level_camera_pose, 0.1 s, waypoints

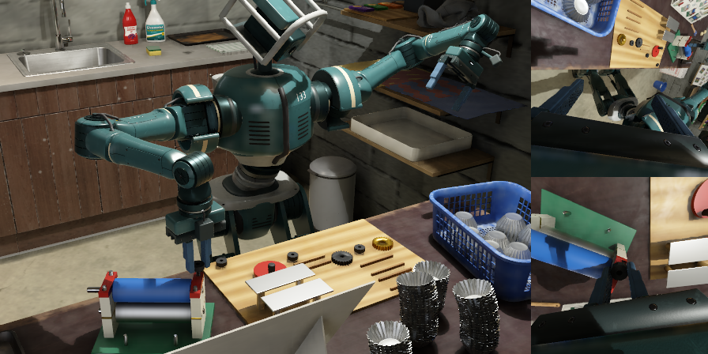R -137 695 1095, 0 100 1, 83 0 56, 25. L 478 505 1625, -51 79 -35, -72 -61 -32, 110. Base. Camera 851, 0 42 91, 100 0 0
R466674524500600501583500556025 L620626656449579465428439468110 B500500500

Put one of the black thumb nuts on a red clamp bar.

R466675524500600501583500556000 L620626656449579465427439468110
